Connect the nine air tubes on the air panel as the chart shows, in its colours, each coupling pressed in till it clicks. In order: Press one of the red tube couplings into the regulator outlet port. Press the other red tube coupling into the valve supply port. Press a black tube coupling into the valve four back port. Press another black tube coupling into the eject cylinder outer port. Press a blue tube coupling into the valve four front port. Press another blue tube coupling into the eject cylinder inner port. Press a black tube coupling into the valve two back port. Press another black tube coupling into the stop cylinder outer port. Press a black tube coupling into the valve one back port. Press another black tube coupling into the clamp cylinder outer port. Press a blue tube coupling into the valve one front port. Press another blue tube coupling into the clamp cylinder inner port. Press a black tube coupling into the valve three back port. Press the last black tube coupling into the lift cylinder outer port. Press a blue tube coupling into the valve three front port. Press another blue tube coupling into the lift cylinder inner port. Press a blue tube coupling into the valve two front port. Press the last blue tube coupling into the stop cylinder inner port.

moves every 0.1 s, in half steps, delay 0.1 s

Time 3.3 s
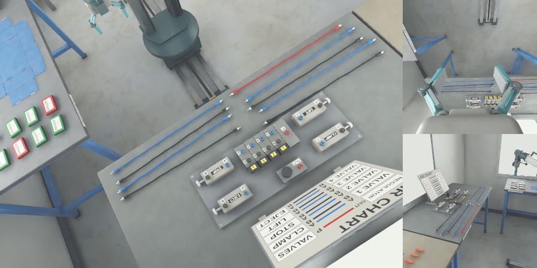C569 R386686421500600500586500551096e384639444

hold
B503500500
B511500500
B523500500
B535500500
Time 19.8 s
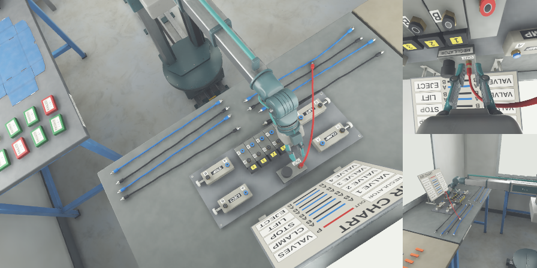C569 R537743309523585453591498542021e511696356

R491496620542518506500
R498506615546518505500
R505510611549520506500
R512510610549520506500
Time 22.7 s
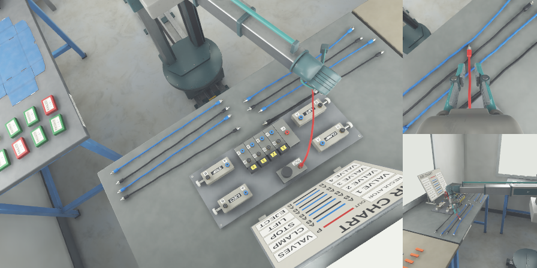C569 R565752390509580559599500485021e543706375

R506516545483504504500
R508524556478506505500
R507532557477506504500
R506536547481506503500
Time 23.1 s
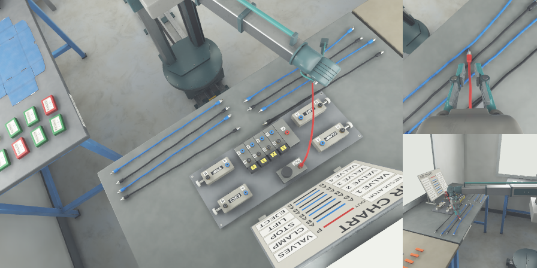C569 R565754396509584553599500483021e543705383

R504536536486504502500
R504530520
R502524512
R501514504497500500500
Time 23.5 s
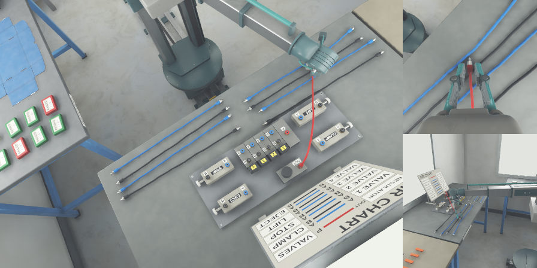C569 R566760402509589545598500480021e543708393

hold
R500512503500500503479
hold
hold
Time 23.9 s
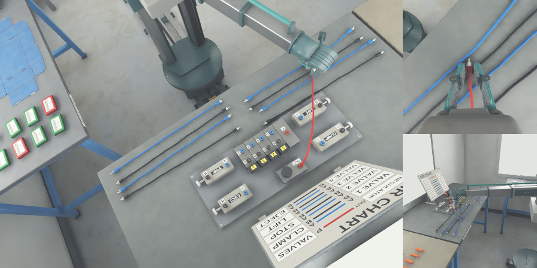C569 R566760402510589544598499480021e543708394

hold
hold
hold
hold
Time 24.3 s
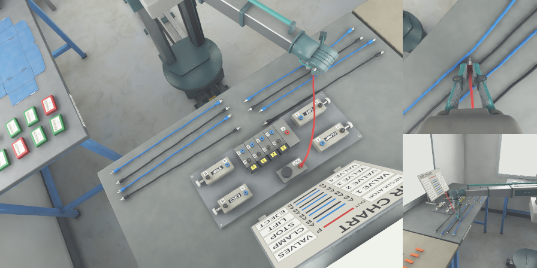C569 R567760402510589544598499480012e543708394

hold
R495512504501500502514
R495512504501500502509
hold
hold
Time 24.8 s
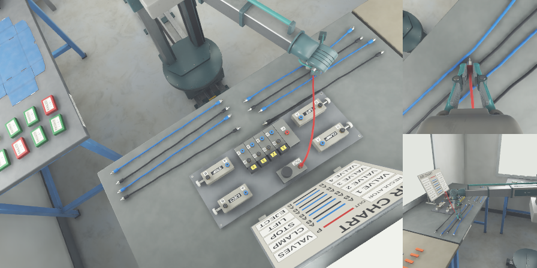C569 R566760402510589544598499480017e543708394

hold
hold
R497506503
R497498500
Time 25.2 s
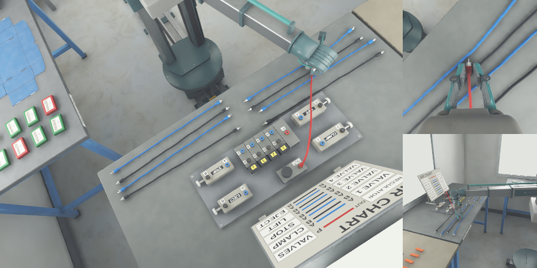C569 R567760402510589544598499480021e543708394

R495484491
R493468477
R491456458
R488458442
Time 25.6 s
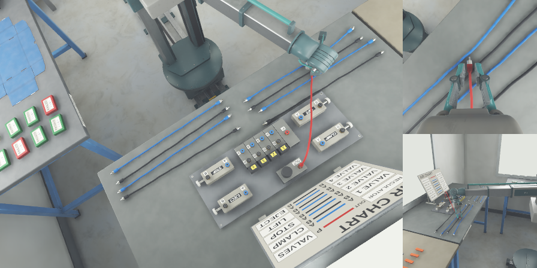C569 R566758401510589544598499480021e542707393

R488470439
R487482448
R493490464
hold
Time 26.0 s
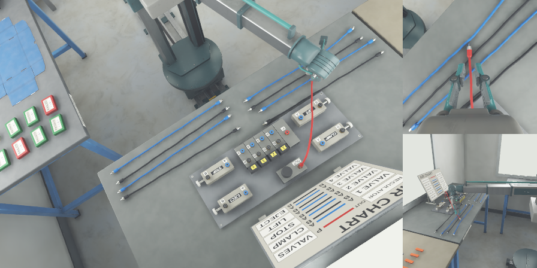C569 R564753392510589544598500480021e541702385

R498498491
hold
hold
hold
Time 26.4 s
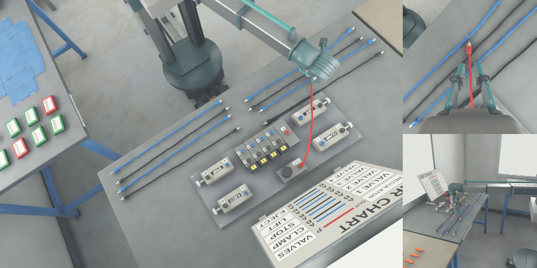C569 R564752390509589544598500480021e541701383

hold
hold
R501502507503500500500
R503504513507500499500
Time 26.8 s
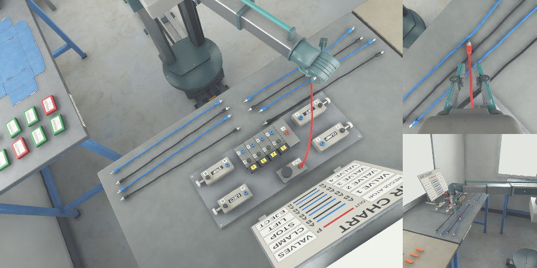C569 R564752390509589544598500480021e541701383

R506508529514500498500
R509514542520500496500
R510522552525502495500
R511528556526502494500
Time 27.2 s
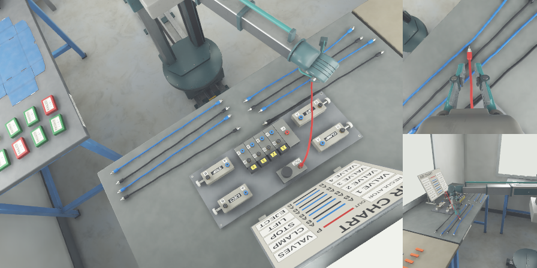C569 R565754395510586550598500480021e541703384

R509534548525502495500
R508534538519502494500
R504532523
R503526513
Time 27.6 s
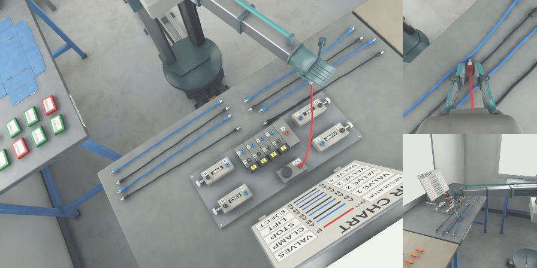C569 R566759402513579560598500479021e541711385

R501516507503500500500
R501514504501500502479
hold
hold
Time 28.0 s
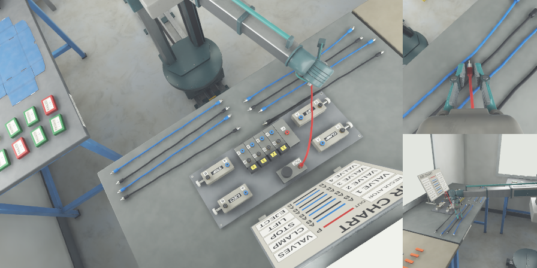C569 R566760402515578561598499478021e541714385

hold
hold
hold
hold
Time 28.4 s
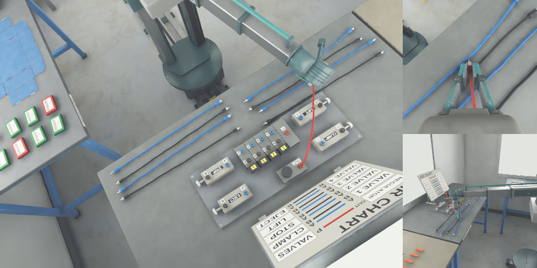C569 R567760402515577561598499478012e541714385

hold
R500496500
R506482498
R527468488503502503500
R550458479503506500500
R578468463504510499500
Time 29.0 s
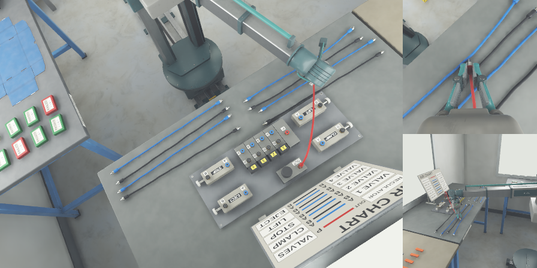C569 R567758402514577562598500478012e542712385

R596488456506512498500
R594512457506512498500
R577528464504510499500
R549534477
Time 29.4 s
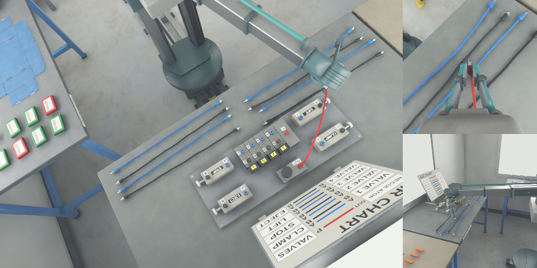C569 R580755396517576563596500473012e553710378

R525532486502504499514
R510522494499502498509
hold
hold
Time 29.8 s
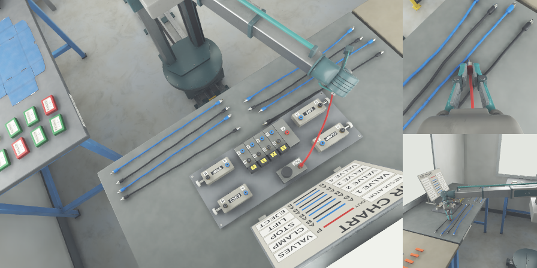C569 R586760394519575563595500470017e558715375

R501502502502500499500
R501506504507500499500
R502508509513500497500
R501508507
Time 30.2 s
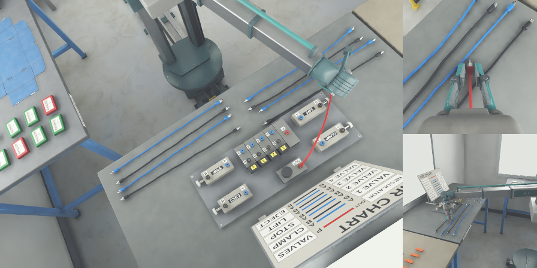C569 R587760394520575564595500470021e557716375

hold
hold
R501504502502500499500
hold
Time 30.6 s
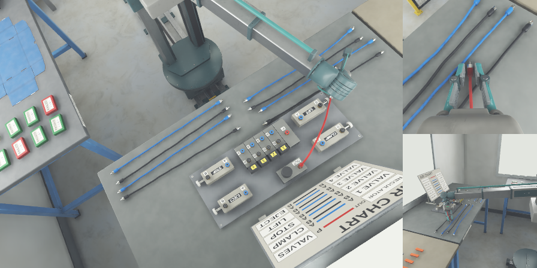C569 R587761394521571567595500470021e557718374

R501504502500500500490
R501504502500500500490
R501504502500500500490
hold
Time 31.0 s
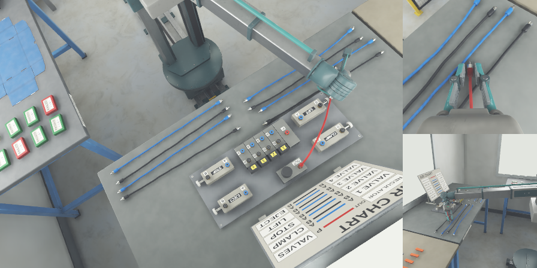C569 R587761394521571567595500470021e557718373

R501504502500500500485
hold
hold
hold
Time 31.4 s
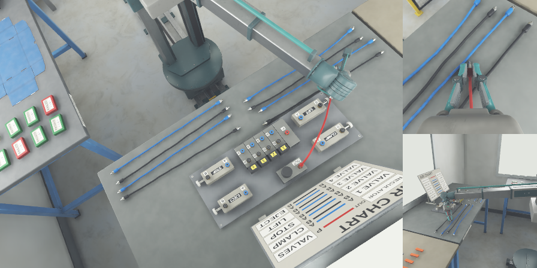C569 R587761395521571568595500470012e557719374

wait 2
R500494500
R497482497497500500500
R487462488489496499500
R472448474479494500500
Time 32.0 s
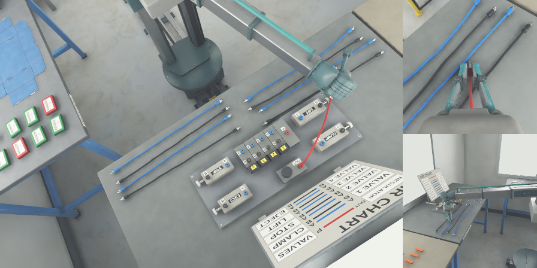C569 R587761395521571567595500470012e557718374

R455446459466490500500
R446450449457486499500
R438462442452484499500
R436468439449482499500
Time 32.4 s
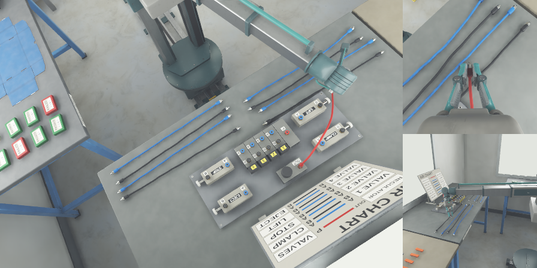C569 R581753389519580557597495475012e553707374

R436476439452484499500
R441480445455484499500
R458488460467488499500
hold
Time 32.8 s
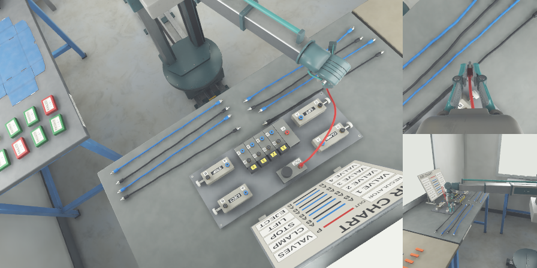C569 R572749380516592537598489485012e546697377

R491496489
R497498497496500501500
hold
hold
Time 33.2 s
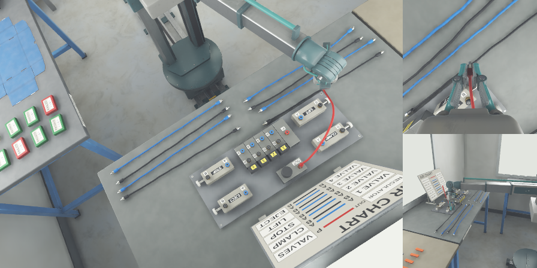C569 R569748377515594529599488490012e543694379

hold
R483496483487496500500
R463490466473490499500
R446484449460486500500
